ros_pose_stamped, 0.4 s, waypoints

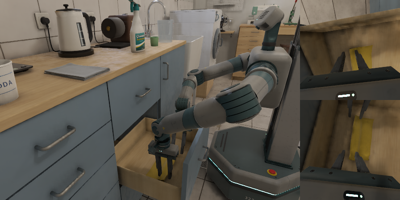R 410 403 398, -6 44 -90, 100 1 -6, 41. L 410 587 396, -7 0 -100, 100 0 -7, 40. Camera 163 1216 1085, 41 -82 -41, -90 -44 -2
right_pose: {position: {x: 0.4101, y: 0.4026, z: 0.3979}, orientation: {x: -0.690, y: -0.687, z: -0.137, w: 0.182}}
right_gripper: {position: 0.0406}
left_pose: {position: {x: 0.4096, y: 0.5871, z: 0.3961}, orientation: {x: -0.705, y: -0.708, z: 0.022, w: 0.024}}
left_gripper: {position: 0.0396}

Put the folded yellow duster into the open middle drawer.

right_pose: {position: {x: 0.4092, y: 0.4035, z: 0.3824}, orientation: {x: -0.692, y: -0.684, z: -0.130, w: 0.190}}
left_pose: {position: {x: 0.4093, y: 0.5863, z: 0.3802}, orientation: {x: -0.705, y: -0.708, z: 0.030, w: 0.030}}
